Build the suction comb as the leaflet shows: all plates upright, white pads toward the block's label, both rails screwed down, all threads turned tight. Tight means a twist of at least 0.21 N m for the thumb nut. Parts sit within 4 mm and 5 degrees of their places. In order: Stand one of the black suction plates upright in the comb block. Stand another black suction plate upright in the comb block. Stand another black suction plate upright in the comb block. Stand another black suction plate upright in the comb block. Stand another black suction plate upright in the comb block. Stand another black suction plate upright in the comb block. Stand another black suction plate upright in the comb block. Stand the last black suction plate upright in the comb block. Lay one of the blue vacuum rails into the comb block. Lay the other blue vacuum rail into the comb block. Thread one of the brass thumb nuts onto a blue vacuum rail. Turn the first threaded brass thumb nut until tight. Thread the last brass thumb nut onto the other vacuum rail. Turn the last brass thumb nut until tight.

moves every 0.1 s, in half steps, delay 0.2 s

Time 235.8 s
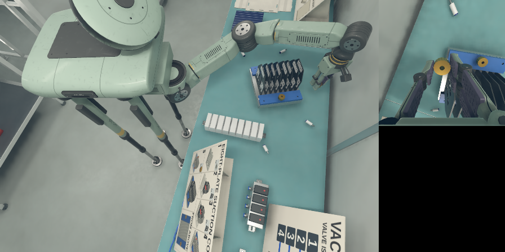C567 R614695374500600500403500476028e538662413

R459458570501494502500
R455466577501494502500
R453474578
R450484581501496502500
R450494581499494503500
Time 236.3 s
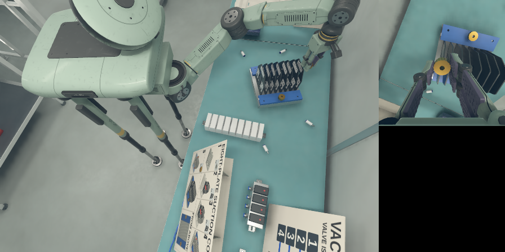C567 R603683392501600500404501471028e528656426

R451504579499494503500
R454512575501494502500
R457522572500494500500
R459530565500494500500
R463540557501494502500
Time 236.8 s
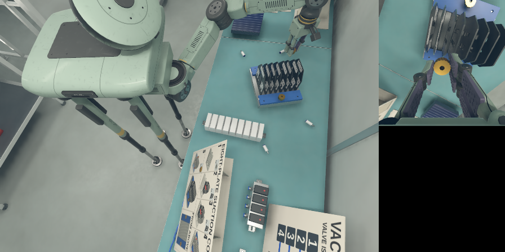C567 R590684413500600500406500466028e513656442

R470544547501496502500e457516534
R476548536500496500500e459506527
R480550526500496500500
R486546513
R493544505
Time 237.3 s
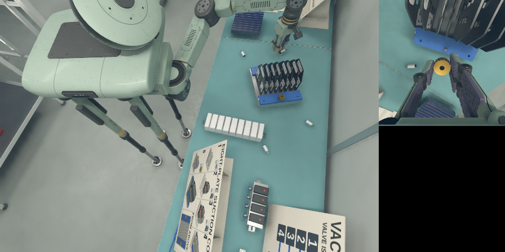C567 R581695426500600500407500462028e500660453

R496532501
R497522499
R497512499
R499504498
hold
